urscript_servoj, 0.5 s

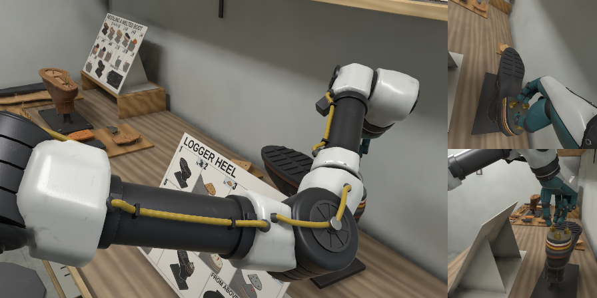R joints 34 61 74 66 -81 -21, 483 -606 261, -1 -1 -100, 99 13 -1, 27, tips 15 26 124, 24 68 125, 6 68 125, -10 40 66, -21 39 59. Torso joints 405. Base. Camera -267 -396 658, 90 4 -44, 7 -100 4
servoj([0.5967, 1.0645, 1.2990, 1.1589, -1.4120, -0.3617])
rq_move(184)
set_thumb([0.015, 0.026, 0.124])
set_index([0.024, 0.068, 0.125])
set_middle([0.006, 0.068, 0.125])
set_ring([-0.010, 0.040, 0.066])
set_little([-0.021, 0.039, 0.059])
set_torso([0.405])
set_base([0.000, 0.000, 0.0000])

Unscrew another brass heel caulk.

servoj([0.4950, 0.9612, 1.5083, 0.5099, -1.5203, 0.6591])
set_base([0.000, 0.000, 0.0001])
